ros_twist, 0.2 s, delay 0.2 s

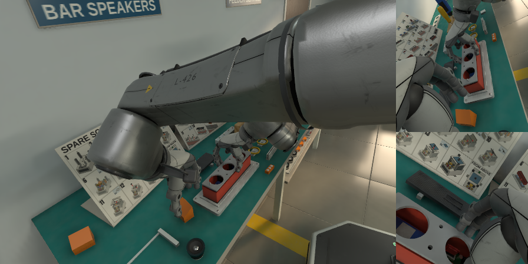R 592 198 82, 5 1 -100, 98 -17 5, 56, tips 13 14 134, 25 86 136, 7 86 136, -11 45 62. L 566 486 218, 0 0 -100, -21 98 0, 66, tips 12 -10 134, 26 -92 135, 7 -92 135, -11 -44 71. Base. Camera 347 744 565, 48 -73 -49, -86 -49 -11

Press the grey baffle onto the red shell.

right_twist: {linear: {x: 0.002, y: 0.001, z: -0.002}, angular: {x: 0.04, y: -0.01, z: 0.00}}
right_gripper: {position: 0.042}
right_thumb: {thumb_x: 0.000, thumb_y: 0.000, thumb_z: 0.000}
right_index: {index_x: 0.000, index_y: 0.000, index_z: 0.000}
right_middle: {middle_x: 0.000, middle_y: 0.000, middle_z: 0.000}
right_ring: {ring_x: 0.000, ring_y: 0.000, ring_z: 0.000}
left_twist: {linear: {x: 0.000, y: 0.000, z: 0.000}, angular: {x: 0.00, y: 0.00, z: 0.00}}
left_gripper: {position: 0.066}
left_thumb: {thumb_x: 0.000, thumb_y: 0.000, thumb_z: 0.000}
left_index: {index_x: 0.000, index_y: 0.000, index_z: 0.000}
left_middle: {middle_x: 0.000, middle_y: 0.000, middle_z: 0.000}
left_ring: {ring_x: 0.000, ring_y: 0.000, ring_z: 0.000}
cmd_vel: {linear: {x: 0.000, y: 0.000}, angular: {z: 0.00}}
